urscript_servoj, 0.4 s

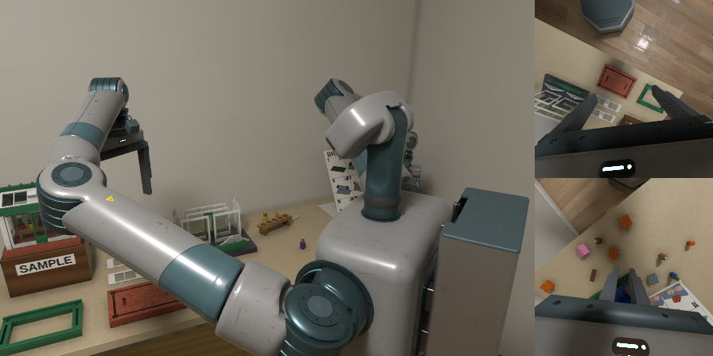R joints 126 29 99 106 -116 -58 -49, 223 -736 918, 0 0 -100, 97 23 0, 24. L joints 112 16 -83 67 105 -110 56, 667 82 1164, 0 0 -100, 0 100 0, 128. Torso joints 628. Base. Camera -153 663 1561, 53 -78 -35, -83 -55 -2
servoj([2.1914, 0.5141, 1.7279, 1.8524, -2.0194, -1.0046, -0.8547]) # right
rq_move(208) # right
servoj([1.9521, 0.2747, -1.4455, 1.1755, 1.8343, -1.9146, 0.9691]) # left
rq_move(0) # left
set_torso([0.628])
set_base([0.000, 0.000, 0.0000])

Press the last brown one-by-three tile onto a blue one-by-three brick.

servoj([2.1563, 0.5196, 1.7410, 1.8921, -1.9649, -0.9956, -0.7569]) # right
servoj([1.9520, 0.2755, -1.4453, 1.1767, 1.8343, -1.9142, 0.9695]) # left
set_base([0.000, 0.000, 0.0005])
